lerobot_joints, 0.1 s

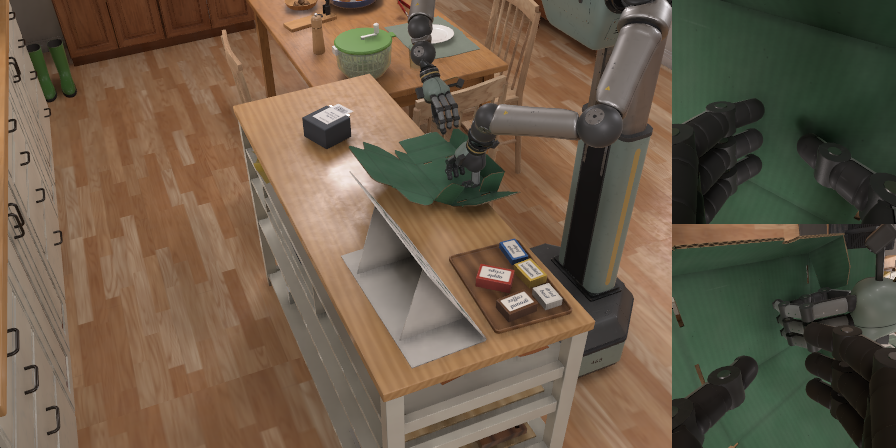R joints 79 55 -117 111 -21 11 52, 441 -90 131, 3 73 -69, 2 69 73, 33, tips 0 -28 146, 23 23 147, 0 23 147, -23 23 147. L joints 48 34 -79 97 -58 -25 56, 454 42 24, 7 -36 -93, -17 92 -37, 23, tips 0 18 142, 23 -23 147, 0 -23 147, -23 -23 147. Torso joints 923. Base. Camera 1318 1541 1259, -23 -74 -63, -93 35 -7
{"right_j1.pos": 79.3, "right_j2.pos": 55.2, "right_j3.pos": -117.0, "right_j4.pos": 111.0, "right_j5.pos": -21.0, "right_j6.pos": 11.0, "right_j7.pos": 51.6, "right_grip.pos": 26, "right_thumb_x.pos": 0.0, "right_thumb_y.pos": -28.0, "right_thumb_z.pos": 145.6, "right_index_x.pos": 23.0, "right_index_y.pos": 22.7, "right_index_z.pos": 146.8, "right_middle_x.pos": 0.0, "right_middle_y.pos": 22.9, "right_middle_z.pos": 146.9, "right_ring_x.pos": -23.0, "right_ring_y.pos": 22.7, "right_ring_z.pos": 146.8, "left_j1.pos": 48.4, "left_j2.pos": 34.0, "left_j3.pos": -78.5, "left_j4.pos": 97.0, "left_j5.pos": -57.9, "left_j6.pos": -24.6, "left_j7.pos": 55.6, "left_grip.pos": 19, "left_thumb_x.pos": 0.0, "left_thumb_y.pos": 18.4, "left_thumb_z.pos": 142.2, "left_index_x.pos": 23.0, "left_index_y.pos": -22.5, "left_index_z.pos": 146.7, "left_middle_x.pos": 0.0, "left_middle_y.pos": -22.8, "left_middle_z.pos": 146.7, "left_ring_x.pos": -23.0, "left_ring_y.pos": -22.8, "left_ring_z.pos": 146.7, "t1.pos": 922.9, "forward.pos": 0.0, "left.pos": 0.0, "turn_left.pos": 0.0}

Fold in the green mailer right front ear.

{"right_j1.pos": 74.5, "right_j2.pos": 63.8, "right_j3.pos": -118.5, "right_j4.pos": 114.6, "right_j5.pos": -16.0, "right_j6.pos": 16.3, "right_j7.pos": 43.6, "right_grip.pos": 24, "right_thumb_x.pos": 0.0, "right_thumb_y.pos": -24.9, "right_thumb_z.pos": 145.2, "right_index_x.pos": 23.0, "right_index_y.pos": 22.5, "right_index_z.pos": 147.0, "right_middle_x.pos": 0.0, "right_middle_y.pos": 22.5, "right_middle_z.pos": 147.0, "right_ring_x.pos": -23.0, "right_ring_y.pos": 22.5, "right_ring_z.pos": 147.0, "left_j1.pos": 47.9, "left_j2.pos": 33.8, "left_j3.pos": -78.7, "left_j4.pos": 96.2, "left_j5.pos": -57.0, "left_j6.pos": -24.3, "left_j7.pos": 54.7, "left_grip.pos": 29, "left_thumb_x.pos": 0.0, "left_thumb_y.pos": 31.4, "left_thumb_z.pos": 147.2, "left_index_x.pos": 23.0, "left_index_y.pos": -22.5, "left_index_z.pos": 146.8, "left_middle_x.pos": 0.0, "left_middle_y.pos": -23.2, "left_middle_z.pos": 146.8, "left_ring_x.pos": -23.0, "left_ring_y.pos": -23.3, "left_ring_z.pos": 146.8, "t1.pos": 922.3, "forward.pos": 0.1, "left.pos": 0.0, "turn_left.pos": 0.0}
